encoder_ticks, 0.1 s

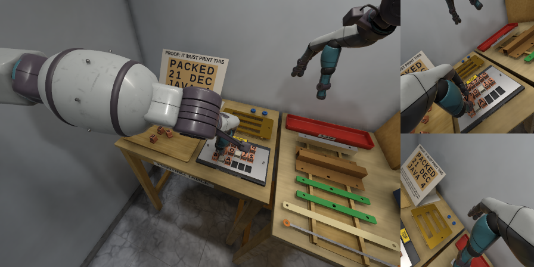R joints 87 64 -28 119 -115 95 -142, 685 -369 254, 0 0 -100, 100 0 0, 119, tips 21 -14 152, 30 130 154, 6 130 154. L joints 129 31 -101 132 49 -68 79, 566 -97 92, 4 -3 -100, -84 54 -5, 4, tips 22 -41 153, 24 -76 154, 9 -55 79. Torso joints 340. Base. Head -3 46. Camera 244 -4 491, 70 -3 -72, -5 -100 0
3043,2779,1733,3401,734,3126,430,119,21,-14,152,30,130,154,6,130,154,3519,2395,896,3546,2602,1270,2946,4,22,-41,153,24,-76,154,9,-55,79,340,0,0,2048,2016,2569

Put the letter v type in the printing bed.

3035,2781,1732,3402,732,3120,431,119,21,-13,152,30,130,154,6,130,155,3499,2332,903,3553,2564,1170,3066,0,24,-53,150,26,-64,151,9,-55,79,345,0,0,2048,2016,2569
